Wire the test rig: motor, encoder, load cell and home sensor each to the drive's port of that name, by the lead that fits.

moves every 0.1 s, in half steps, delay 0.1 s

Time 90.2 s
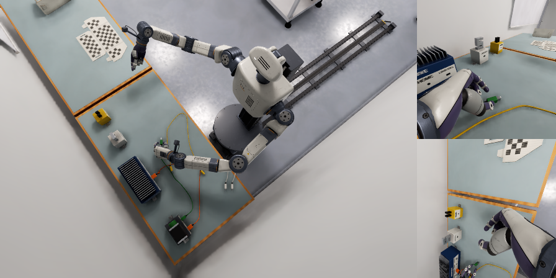C575 R407810436488527405454584530013t515527624i515567626m506543574r490540566l479539559e488828490 L445853333485577562599514506013t515473625i515434625m507456574r490460566l479461559e557804295

L500532504t500494500i500504500
L500516500t500495500i500505500
Lt500495500
Lt499495500
Lt500495498i501505498r500500499
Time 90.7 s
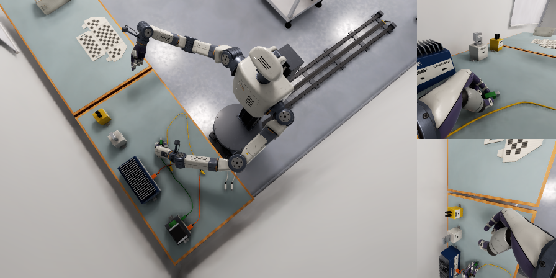C575 R408810436488527405454584530013t515527624i515567626m506543574r490540566l479539559e488828490 L445858334485577562599514507003t516466625i515439626m507456574r490460566l479461559e556808296

L498498501t500490496i502510496m500500497r500500497l500499498
L498488501t500486494i502515494l500500497
L500466500t500488496i502511497m500500497r500500497l501500497
L502452499t500493498i501506499m500500497r500500497l501499498
L500462500t501494499i501505499m500500497r500500497l501499498
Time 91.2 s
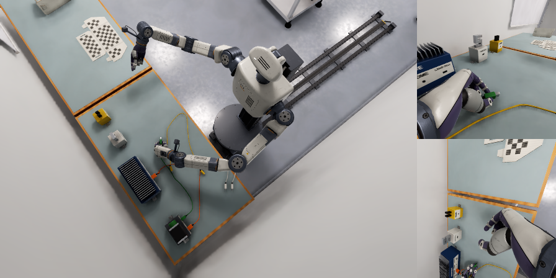C575 R407810436488527405454584530013t515527624i515567626m506543574r490540566l479539559e488828490 L445853334485577562599514507001t515465624i516440625m507456571r490460563l479461556e556806295

Lm500500497r500500497l500500498
Lt501494498m500500497r500499498l500500498
Lm500500497
hold
Lr499499499l500499499
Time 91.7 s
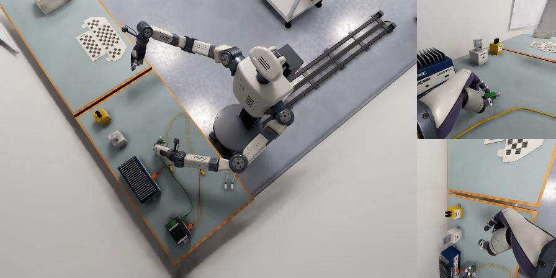C575 R407810436488527405454584530013t515527624i515567626m506543574r490540566l479539559e488828490 L445850335485577562599514507002t515465624i516440626m507456566r490460559l479460553e556803294

L504496494500494496500
L506488486502482486500
L508480476503472479500
Re500500500 L511478472504468476500i501506498r500499499e498408496
L511480472504468476500t501494498
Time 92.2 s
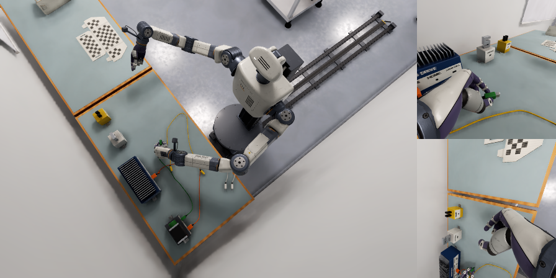C575 R407810436488527405454584530013t515527624i515567626m506543574r490540566l479539559e488828490 L447848331484578561598503521002t515465624i516440626m507456565r490459558l478459553e557795293

L511482472505468475500i500505498
L510484470508468476500t502494498
L511486468509468478500e503456505
L512488470509468478500e506476499
L513492469512468479500t501494499e508490494
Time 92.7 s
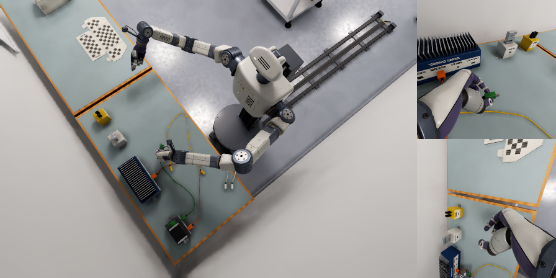C575 R407810436488527405454584530013t515527624i515567626m506543574r490540566l479539559e488828490 L449843323483577562586482547002t516465624i516440625m507456565r490458558l478459552e557776294

L512494467512468480500e508492494
L512498467514470479500
L512498467514470479500
L512498467515468481500
L512500467516468483500
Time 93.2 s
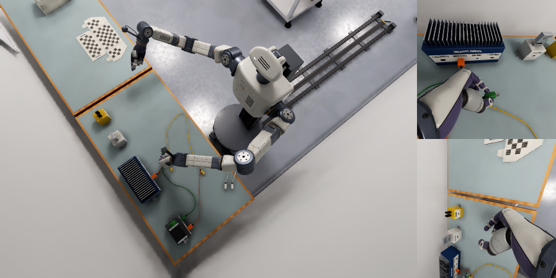C575 R407810436488527405454584530013t515527624i515567626m506543574r490540566l479539559e488828490 L453842315478573565565460565002t516465624i516440625m507456565r490458558l478459552e558774293

L514502466519468484500
L514502466520468486500
L514502466520468486500
L514504466520468486500
L513506469521470487500
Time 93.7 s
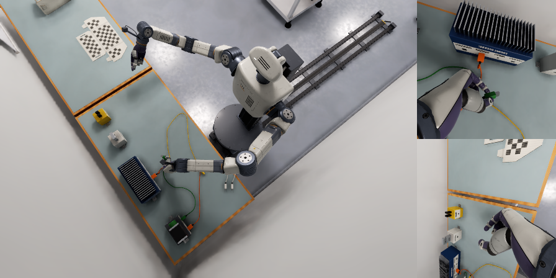C575 R407810436488527405454584530013t515527624i515567626m506543574r490540566l479539559e488828490 L456842306468565569537441572002t516465624i516440625m507456565r490458558l478459552e560773291

L513506469520468490500
L515506468521468492500
L515506468523468493500
R500500500 L515506468524468495500
L512506467524468495500
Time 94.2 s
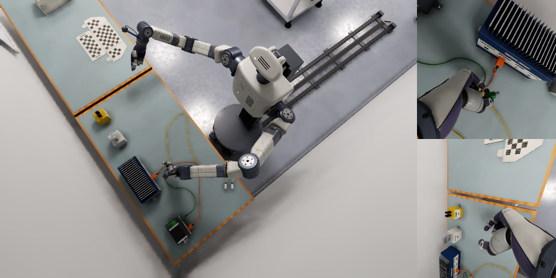C575 R407810436488527405454584530013t515527624i515567626m506543574r490540566l479539559e488828490 L459843298452554570512426566002t516465624i516440625m507456565r490458558l478459552e564774288

L513506469523468497500
L513508469523468497500e523520479
L512508470524470499500e525526478
L511510468523468502500e525526478
L510508466523468502500e525516483
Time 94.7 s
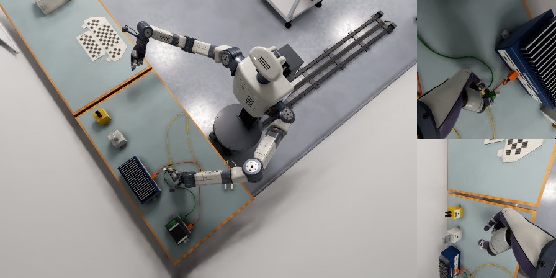C575 R407810436488527405454584530013t515527624i515567626m506543574r490540566l479539559e488828490 L461845289434541563493413549002t516465624i516440625m507456565r490458558l478459552e570779283

L507510470524468504500
L504510471522468504500
L500514473521468507500
L496516475521468507500
L491518478522468509500
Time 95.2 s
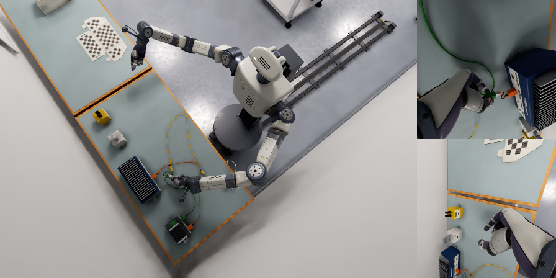C575 R407810436488527405454584530013t515527624i515567626m506543574r490540566l479539559e488828490 L462847281416526548486405526002t516465624i516440625m507456565r490458558l478459552e575783280

L486520480521468510500
L480520483521468512500e501534497
L479520486520468512500e500536500
L484516490514476511500e498524501
L491506496507488505500
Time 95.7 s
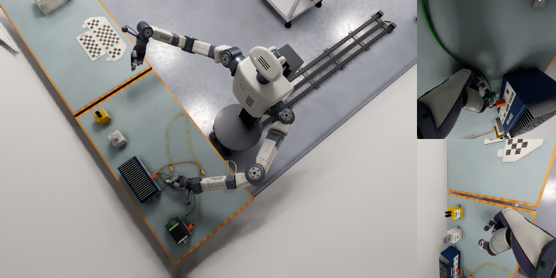C575 R407810436488527405454584530013t515527624i515567626m506543574r490540566l479539559e488828490 L457852275404510525491401504002t516465624i516440625m507456565r490458558l478459552e576791279

hold
hold
hold
L492498493490498503500
L483496488481498507500
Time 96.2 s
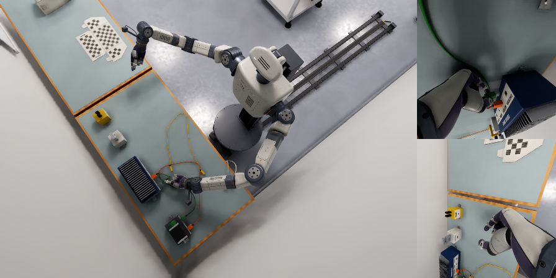C575 R407810436488527405454584530013t515527624i515567626m506543574r490540566l479539559e488828490 L456852275403508522492400503002t516465624i516440625m507456565r490458558l478459552e576792279

L483498488485498505500
L487500491
L489500492
L492500493
L492500493
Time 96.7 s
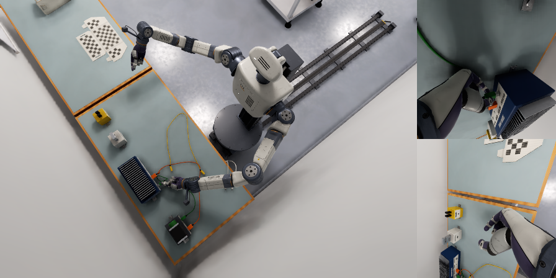C575 R407810436488527405454584530013t515527624i515567626m506543574r490540566l479539559e488828490 L452851272402507521495401511002t516465624i516440625m507456565r490458558l478459552e572792281

L493498495
hold
Lt501493498i501507498
Lt501491497i501509497m500499498r500499499l500500499
Lt501490497i501510497
